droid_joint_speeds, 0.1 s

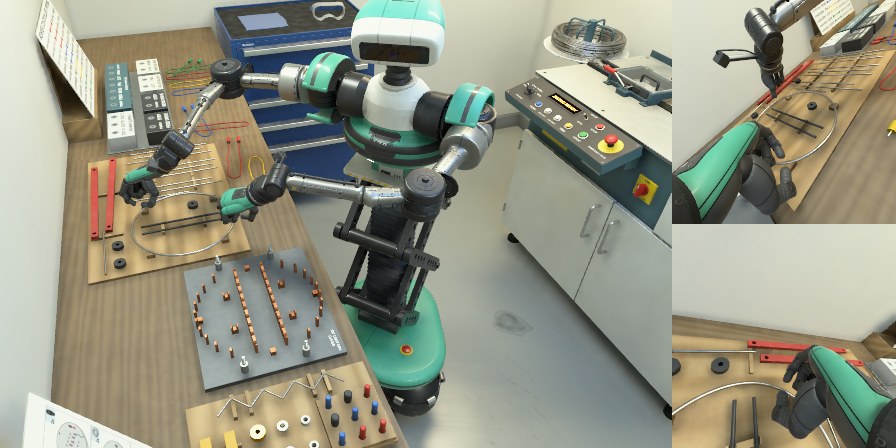R joints 86 81 -85 101 44 -77 105, 523 -521 63, 24 -1 -97, 28 -96 7, 5, tips 18 32 106, 18 61 108, 7 43 74, -10 40 66, -21 39 59. L joints 87 1 -84 75 90 -48 2, 450 -245 82, -15 -19 -97, -33 93 -13, 5, tips 18 -32 106, 18 -62 108, 6 -43 75, -10 -40 67, -22 -39 59. Torso joints 250. Base. Camera 1314 505 965, -69 -37 -63, -48 88 1

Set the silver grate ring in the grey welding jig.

[0.00, 0.00, 0.00, 0.00, 0.00, 0.00, 0.00, 0.94, 0.000, 0.000, 0.000, 0.000, 0.000, 0.000, 0.000, 0.000, 0.000, 0.000, 0.000, 0.000, 0.000, 0.000, 0.000, 0.03, -0.28, -0.18, -0.42, 0.41, 0.11, -0.39, 0.94, 0.000, 0.000, 0.000, 0.000, 0.000, 0.000, 0.000, 0.000, 0.000, 0.000, 0.000, 0.000, 0.000, 0.000, 0.000, 0.002, 0.000, 0.000, 0.00]
